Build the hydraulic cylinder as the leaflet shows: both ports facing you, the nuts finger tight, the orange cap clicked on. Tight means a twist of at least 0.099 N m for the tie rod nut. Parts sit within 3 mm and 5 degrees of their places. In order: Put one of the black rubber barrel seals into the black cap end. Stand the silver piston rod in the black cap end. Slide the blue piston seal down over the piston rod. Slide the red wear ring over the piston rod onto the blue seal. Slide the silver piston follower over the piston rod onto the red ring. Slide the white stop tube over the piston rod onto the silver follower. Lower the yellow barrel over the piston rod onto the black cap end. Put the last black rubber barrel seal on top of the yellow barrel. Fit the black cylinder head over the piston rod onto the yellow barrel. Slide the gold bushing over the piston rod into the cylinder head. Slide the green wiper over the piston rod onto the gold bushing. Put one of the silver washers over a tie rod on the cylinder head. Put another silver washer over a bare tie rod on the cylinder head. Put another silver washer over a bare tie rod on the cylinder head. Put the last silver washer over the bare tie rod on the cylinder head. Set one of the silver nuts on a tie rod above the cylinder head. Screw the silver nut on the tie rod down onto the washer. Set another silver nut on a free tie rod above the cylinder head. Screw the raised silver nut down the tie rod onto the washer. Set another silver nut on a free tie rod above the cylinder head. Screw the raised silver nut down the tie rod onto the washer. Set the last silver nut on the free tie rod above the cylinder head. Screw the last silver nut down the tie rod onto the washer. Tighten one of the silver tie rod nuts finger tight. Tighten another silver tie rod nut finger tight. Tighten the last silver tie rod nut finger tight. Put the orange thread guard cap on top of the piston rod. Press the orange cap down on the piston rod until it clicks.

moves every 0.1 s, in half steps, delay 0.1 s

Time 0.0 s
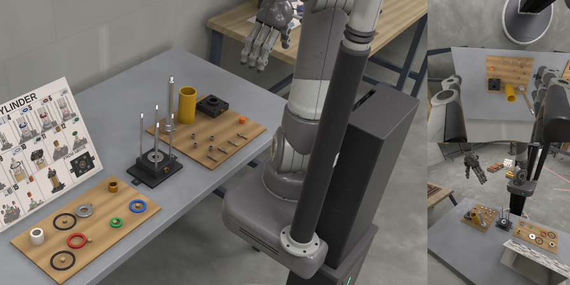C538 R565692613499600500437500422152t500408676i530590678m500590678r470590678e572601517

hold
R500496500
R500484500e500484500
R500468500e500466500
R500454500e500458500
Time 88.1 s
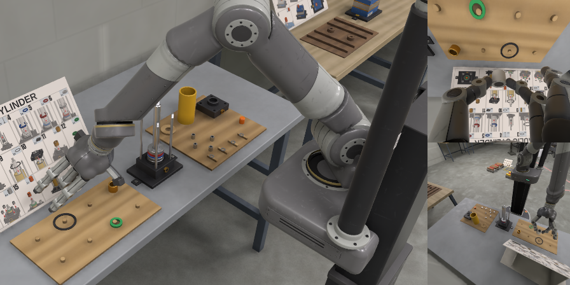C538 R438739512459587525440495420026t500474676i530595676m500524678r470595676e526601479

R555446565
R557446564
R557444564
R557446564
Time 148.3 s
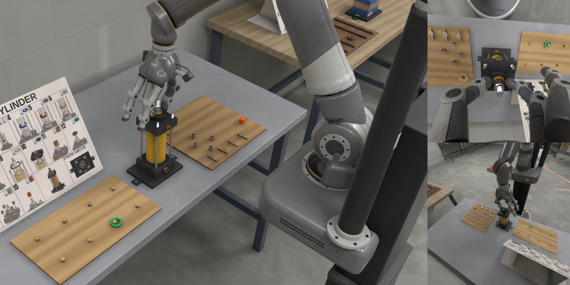C538 R484718566495600496437494422029t500472676i530595676m500525678r470595676e547590516

Ri500517490r500517490
Ri500516490m500502500r500516489
Ri500512492r500514490
Ri500510492r500511492
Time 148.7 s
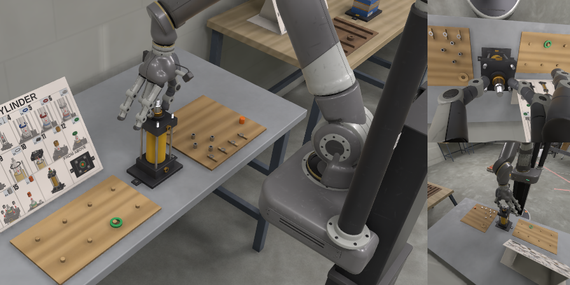C538 R484718566495600496437494422038t500468676i530613666m500530678r470613666e547590516

Ri500507494r500506495
hold
Rr500501499
Rr500503497
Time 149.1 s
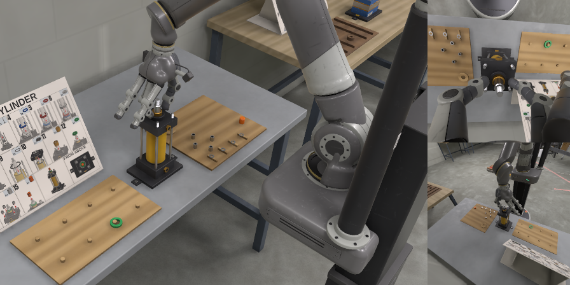C538 R484718566495600496437494422039t500468676i530624658m500531678r470622659e547590516

Rt500497501m500503501
Rt500482505m500517504
Rt500461506m500538505
Rt500448500m500550499
Rm500542495
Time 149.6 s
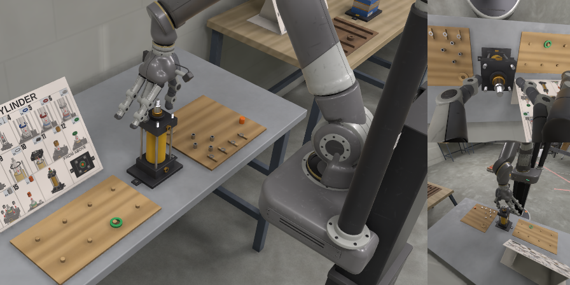C538 R484718566495600496437494422091t500443682i530624657m500558684r470622659e547590516

hold
Rt500485495
Rt500491497
Rt500495498
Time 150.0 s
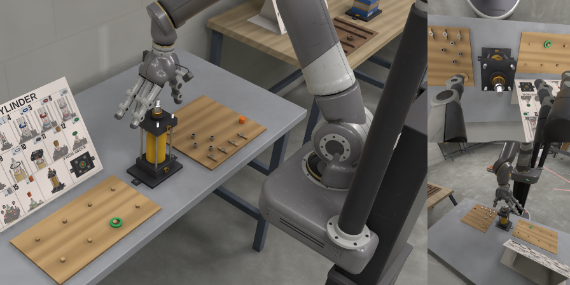C538 R484718566495600496437494422152t500410677i530624657m500590678r470622659e547590516

R500490500t500499499m500499500e500498490
R500474500t500501500
R501450498t500505500m500495500r500503497
R501430498t500502501m500497501r500502498
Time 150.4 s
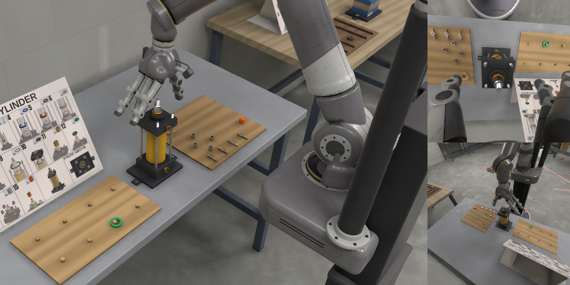C538 R484714565495600496437494422152t500408676i530624657m500589678r470622659e548590514

R494432479t500504501i500497503m500493502r500501499
R480456445501500498500t500506500i500501500m500494500r500503497
R469488418503500497500t500510499m500490499
R466518408t500509499m500492499
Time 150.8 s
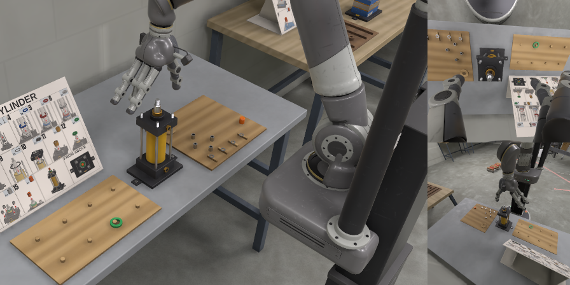C538 R482702557495600497437494422141t500415677i530624658m500580679r470621661e554585509

R468534410501500498500t500508499m500491499
R468540412501500498500t500507499m500489499
R468540412501500498500t500507500m500489500
R468540412501498498500t500507500m500490500
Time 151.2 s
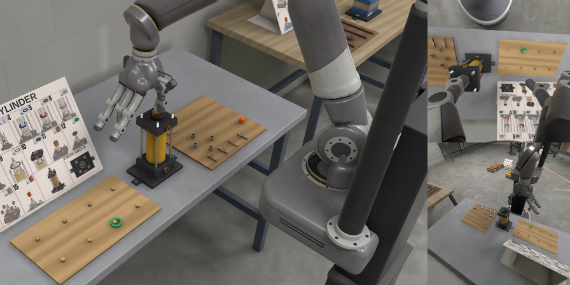C538 R474709537497600498437497423118t500425676i530624658m500567678r470621661e551586503

R468542412501498498500t500508500m500488500
R468546412501500498500t500508500m500495500e464516468
R471554418t500509500m500490500e460520467
R474564427t500509500m500495500
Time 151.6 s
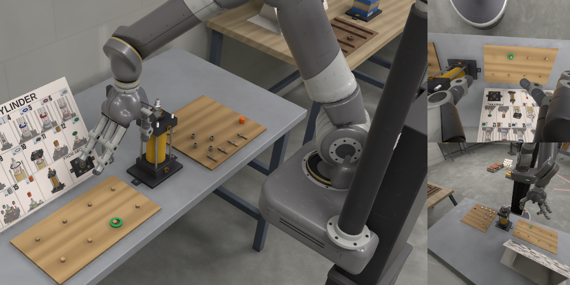C538 R467719517499600500437499422099t500433676i530624658m500557678r470621661e543589497

R480576442500500500500t500509500m500488496
R486590457t500509499m500489492
R490598474t500509500m500490491
R496600489t500508500m500495493
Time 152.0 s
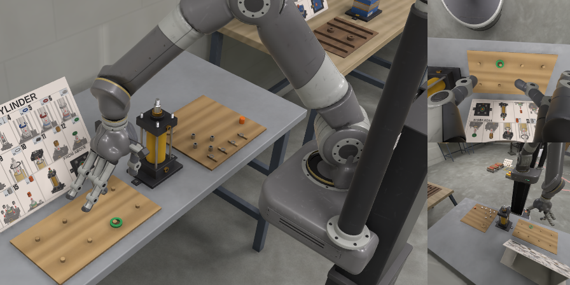C538 R463738506500600500437500422075t500444676i530624658m500542672r470621661e532596493

R500598500t500511494m500495492
R499596504t500512489m500496492
R499580504t500512485m500496494
R500558503t500512487m500496497
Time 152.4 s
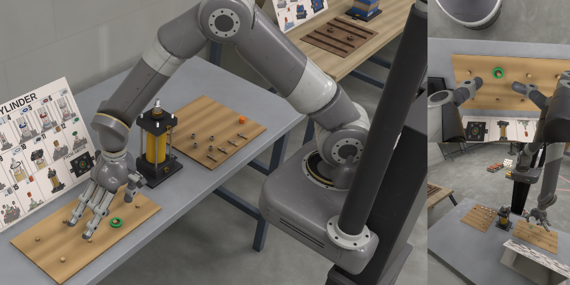C538 R462760505500600500437500422055t500457669i530624658m500535662r470621661e519608494

R502534504m500496499
R502514504502500501500t500505496m500496499
R502504501t500499504
Rt500496506i500498501m500494498r500501499
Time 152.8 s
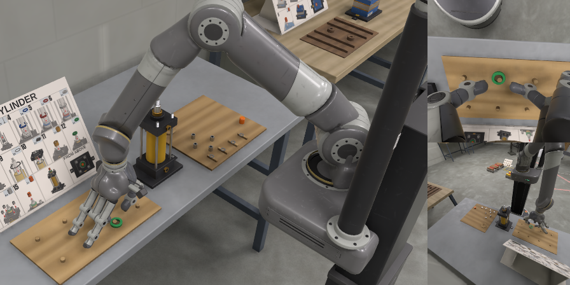C538 R463766505499600501437500422040t500467657i530624658m500531660r470621661e515613495

Rt500498500i500501499m500499500r500504496
Rt500501497
Rt500503497
Rt500503499
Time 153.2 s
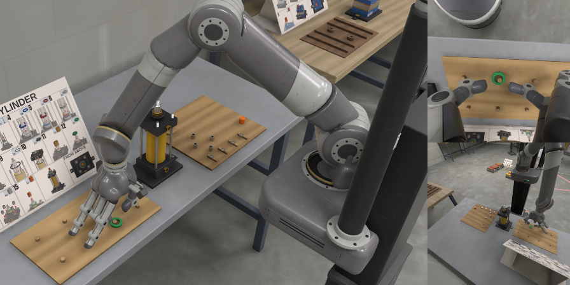C538 R463766505499600501437500422039t500466658i530622659m500529660r470620661e515613495

Ri500503497
hold
Ri500503497
R499510502
R497528500
R497536500
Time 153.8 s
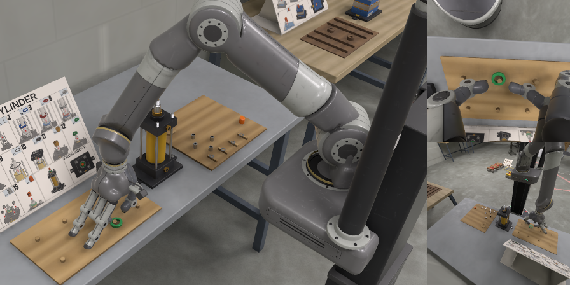C538 R462768505499600501437500422038t500468658i530622659m500529660r470620661e514614495

R499530502
R500518500
hold
R500500500
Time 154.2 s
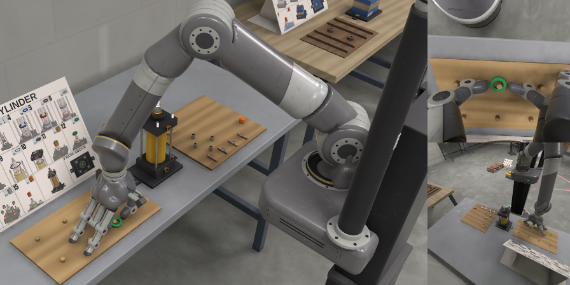C538 R462774505499600501437500422038t500468658i530622659m500529660r470620661e511619496

hold
Rt500505499i500503497m500495500
hold
Rt500505500m500495500
Ri500503497m500495500
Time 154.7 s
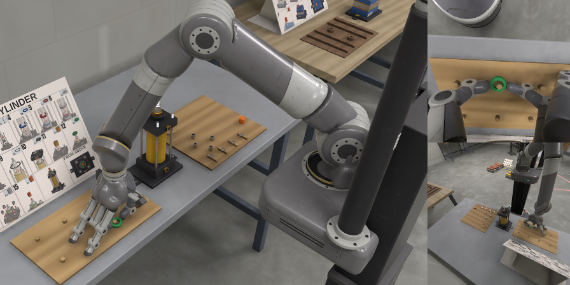C538 R462774505499600501437500422030t500472658i530622660m500525660r470620661e511619496

Rt500503500m500495500
Rt500499499i500503497m500499499
Rt500500499i500501499m500496498r500502498
Rt500501499i500497503r500497502
Rt500503499i500494504m500495499r500495504
